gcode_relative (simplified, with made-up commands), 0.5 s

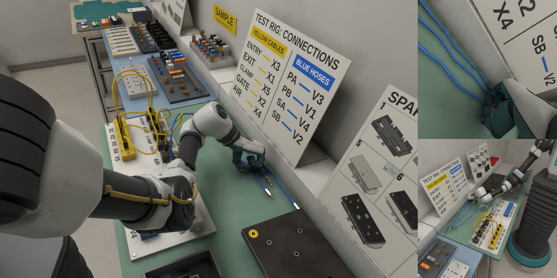R 436 -508 851, -33 -10 -94, 28 -96 0, 0, tips 18 38 106, 19 55 107, 7 43 67, -10 41 60, -22 41 53. Base. Camera -157 -351 1480, 77 -4 -64, -6 -100 0

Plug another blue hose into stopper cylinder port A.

G91 G1 X0.1 Y-0.1 Z0.5 A0.0 B0.0 C0.0 S9.8
M100 (thumb) 0.0 -3.9 0.6
M100 (index) -0.6 4.1 0.6
M100 (middle) -0.2 -0.1 3.8
M100 (ring) 0.2 -0.5 4.5
M100 (little) 0.1 -0.8 3.7
